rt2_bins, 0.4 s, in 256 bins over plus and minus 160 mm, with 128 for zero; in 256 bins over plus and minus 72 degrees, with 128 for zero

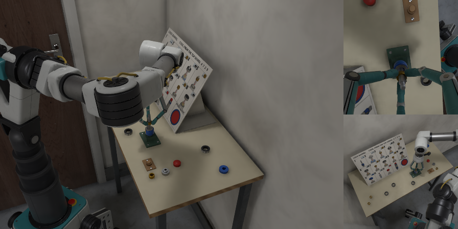R 267 -417 90, -1 7 -100, -25 97 7, 15, tips 0 -11 198, 12 8 198, -13 8 199. Base. Camera -524 -985 875, 68 40 -61, 51 -86 0

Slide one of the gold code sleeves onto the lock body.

0 127 129 120 128 128 128 254 128 128 128 128 128 128 128 128 128 128 128 128
